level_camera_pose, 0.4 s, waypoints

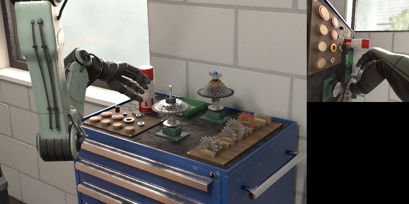R -71 521 1589, 78 62 -3, 9 -7 99, 61, tips 19 17 149, 27 96 150, 5 97 150, -16 98 145. Base. Camera 656, -2 33 94, 100 5 0
R482630647578562497509493599061t500500500i500500500m500500500r500500500 B500500500

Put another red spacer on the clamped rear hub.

R473633652577564499507492599052t501506500i500494500m500495500r500497500
